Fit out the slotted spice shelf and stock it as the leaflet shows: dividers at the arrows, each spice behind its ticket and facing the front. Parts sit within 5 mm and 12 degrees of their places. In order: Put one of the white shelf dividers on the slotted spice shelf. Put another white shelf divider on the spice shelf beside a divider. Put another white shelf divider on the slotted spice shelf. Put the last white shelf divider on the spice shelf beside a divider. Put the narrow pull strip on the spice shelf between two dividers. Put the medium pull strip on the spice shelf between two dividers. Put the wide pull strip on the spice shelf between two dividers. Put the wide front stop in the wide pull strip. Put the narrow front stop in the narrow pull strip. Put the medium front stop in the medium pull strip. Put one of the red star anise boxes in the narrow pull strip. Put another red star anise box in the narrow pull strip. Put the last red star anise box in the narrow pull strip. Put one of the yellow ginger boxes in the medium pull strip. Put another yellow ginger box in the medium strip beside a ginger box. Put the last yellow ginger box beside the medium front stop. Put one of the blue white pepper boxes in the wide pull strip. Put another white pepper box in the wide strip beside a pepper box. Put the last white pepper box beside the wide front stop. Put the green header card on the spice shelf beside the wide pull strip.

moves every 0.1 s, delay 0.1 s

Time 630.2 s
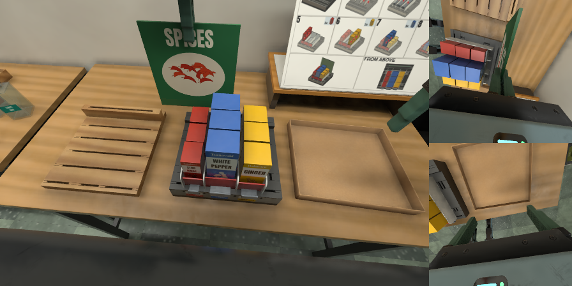C554 R590553302500600500600500493109e640523247 L493541350501600499508501600003e433504305

L540500492
L532502493
L524506494
L513509497
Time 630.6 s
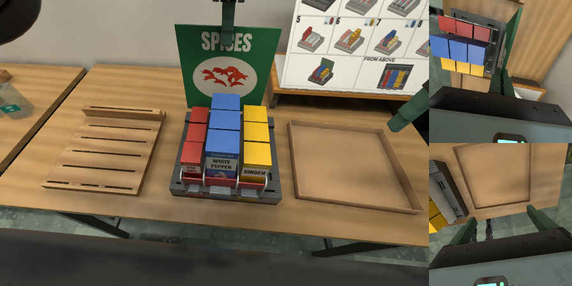C554 R590553302500600500600500493109e640523248 L511542346501600499508501600003e448504304

L504509499
L500506500
hold
hold
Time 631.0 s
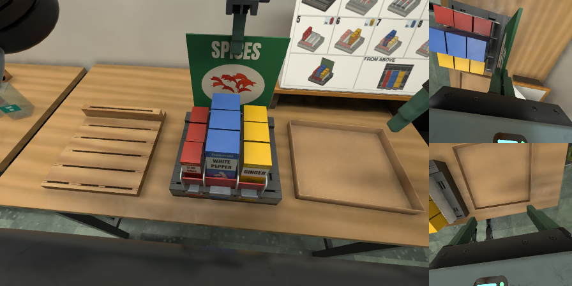C554 R590553302500600500600500493109e640523247 L514545345502600499508501600003e451506305

hold
L500501500
L499503500499501500500
L499505500e499499500
L500506500
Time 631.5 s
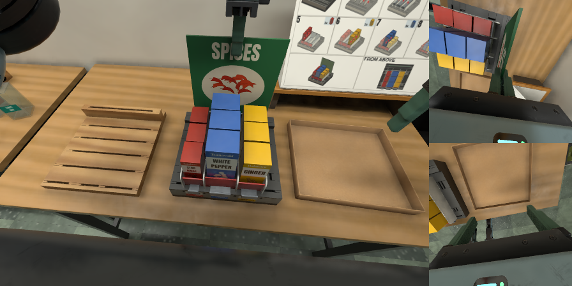C554 R590553302500600500600500493109e640523247 L514546345501600498509502600003e450506305

L500505500
L499504500
hold
L500500500
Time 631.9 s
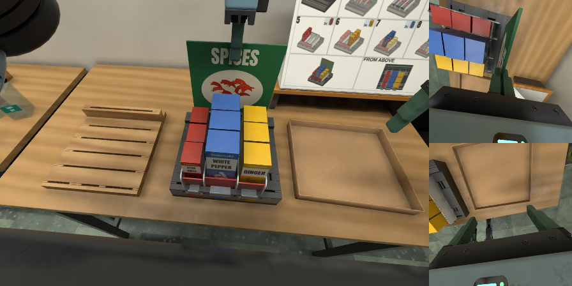C554 R590554302500600500600500493109e640523247 L514549346501600498509502600003e450507305

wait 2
L501500500
hold
L501502500
L500504500
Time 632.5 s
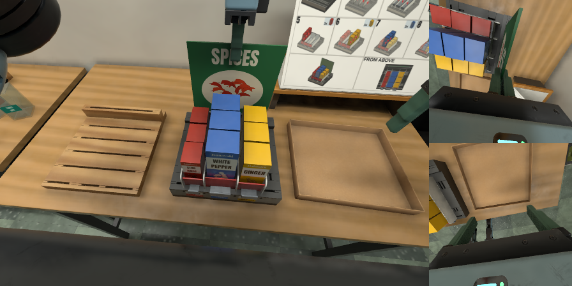C554 R590554302500600500600500493109e640523247 L514549346502600498509502600003e450507305

L500506500
L500506500
L500505500
L500505500
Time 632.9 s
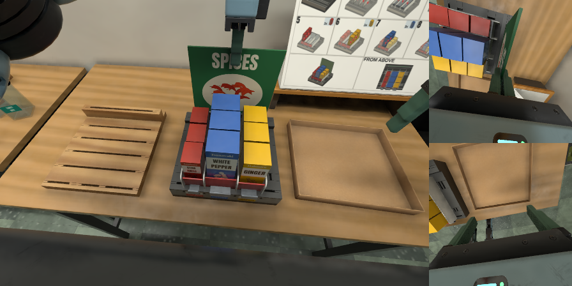C554 R590554302500600500600500493109e640523247 L514552346502600498509502600003e450508306

L500506500
L500506500
L500505500
L500505500
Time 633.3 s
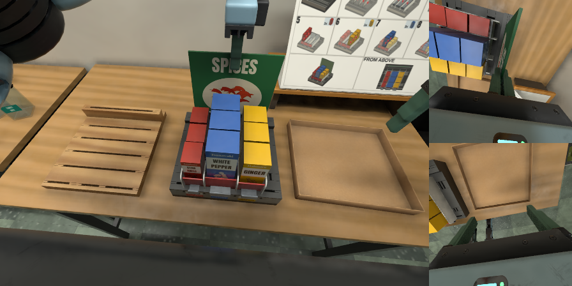C554 R590554302500600500600500493109e640523247 L514554346502600498509502600003e449509306

L500505500
L500505500
L500506500
L500500500
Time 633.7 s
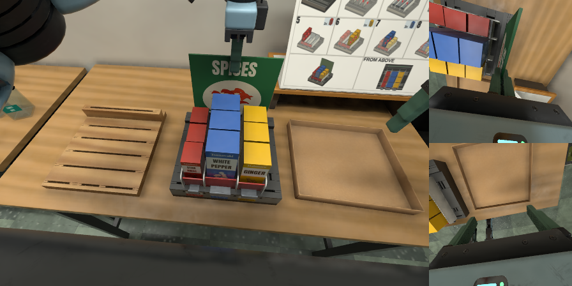C554 R590554302500600500600500493109e640523248 L514555346501600498509502600003e449510307

hold
hold
hold
hold
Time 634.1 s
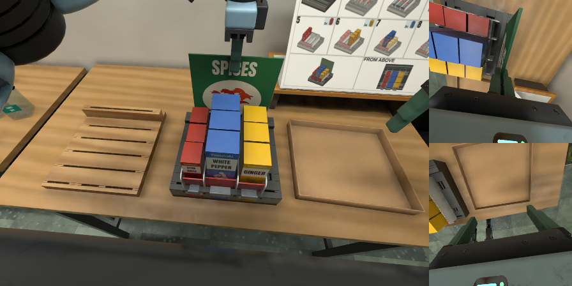C554 R590554302500600500600500493109e640523247 L514555346501600498509502600003e449510306

hold
L500500500500500500520
hold
hold
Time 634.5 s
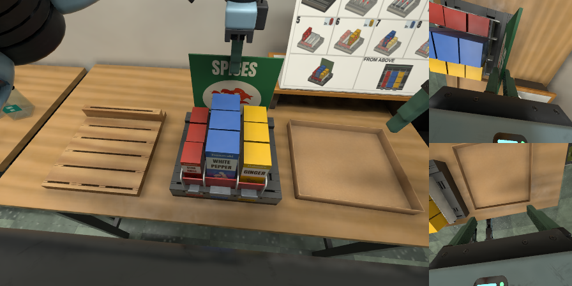C554 R590554302500600500600500493109e640523247 L514555346501600498509502600019e449510307

hold
hold
L499495500
L499489500
L500481500
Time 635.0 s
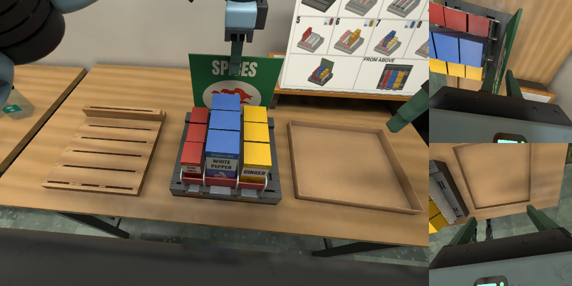C554 R590554302500600500600500493109e640523247 L514555346501600498509502600023e449509306

L500475499500500500507
L492473497500502500500
L482475495500504500517
L469484492500506500500
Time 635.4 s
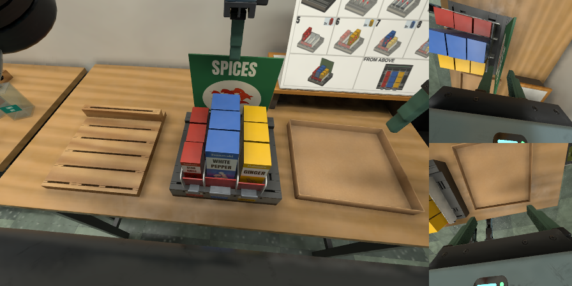C554 R590554302500600500600500493109e640523248 L513545345501600498510502599030e449505305

L459493489500508500514
L454497487500508500500
L453497487500508500514
L453497488499509500500
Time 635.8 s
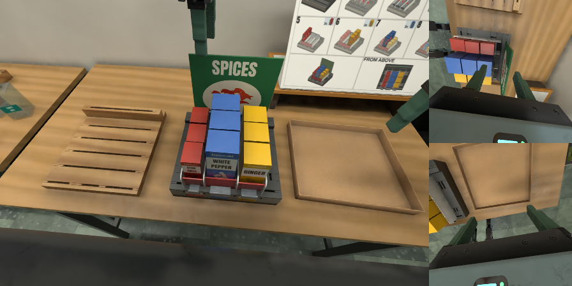C554 R590554302500600500600500493109e640523247 L496540341501600499521501598058e431503304

L453497488499509501515e455500489
L453498487499509501500
L453498487500509500513
L455499488499508500500
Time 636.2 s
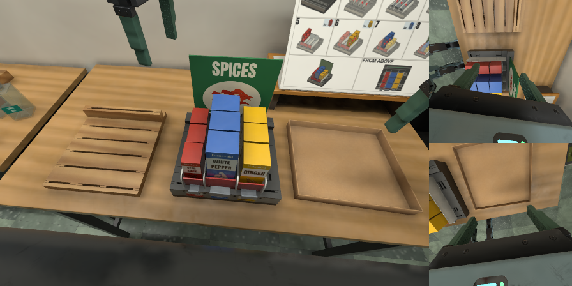C554 R590554302500600500600500493109e640523248 L475539336501600499534501594086e410504300

L458497489499508500508
L464498491500507500500
L471499493500506501503e478503485
L479499494499504501500
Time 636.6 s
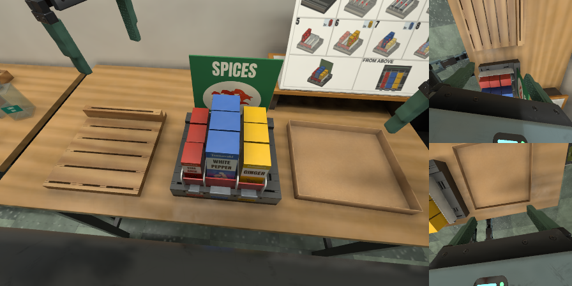C554 R590554302500600500600500493109e641523248 L457539331501600499545501589107e394508293

L486499496499502500500
L493498498500501500500
hold
hold
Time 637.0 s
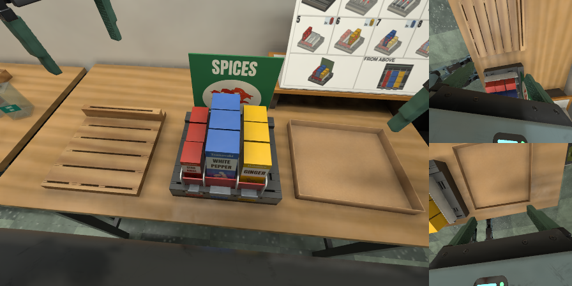C554 R590553302500600500600500493109e640523247 L450537328501600498549501587110e389507289

hold
hold
hold
hold
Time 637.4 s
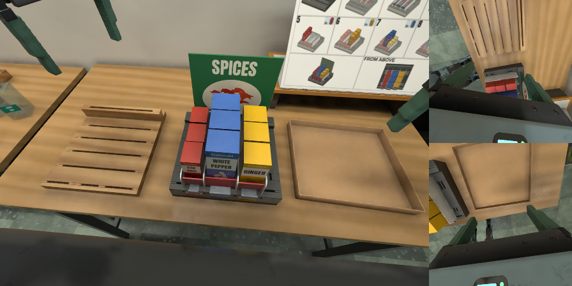C554 R590553302500600500600500493109e640523247 L450537328501600498549502587110e389507289

hold
hold
hold
hold
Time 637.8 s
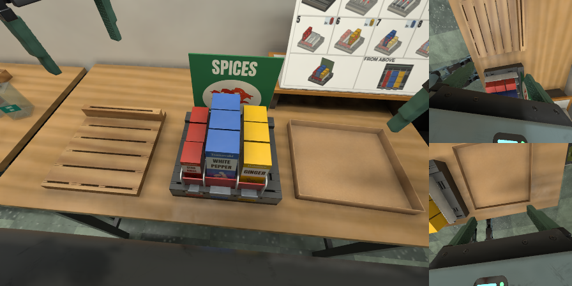C554 R590553302500600500600500493109e640523247 L450537328501600498549502587110e389507289

hold
hold
hold
hold
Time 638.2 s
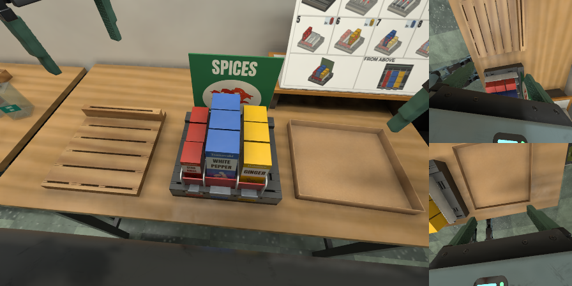C554 R590553302500600500600500493109e640523247 L450537328501600498549502587110e389507289

done
